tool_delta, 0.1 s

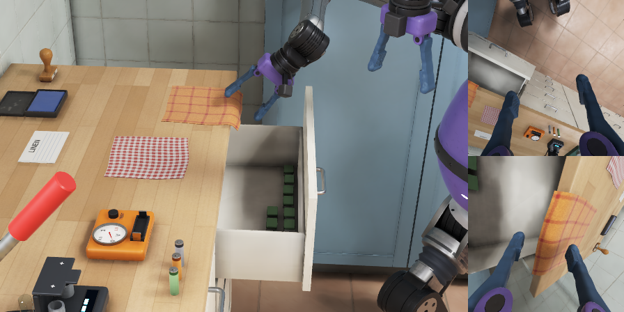R 31 832 1587, -65 76 4, -75 -66 5, 74. L 296 592 1237, 0 100 0, 66 0 -75, 100. Camera 1103, 0 52 85, 100 -1 0

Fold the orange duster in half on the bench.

R500505514489500500500 L500500500
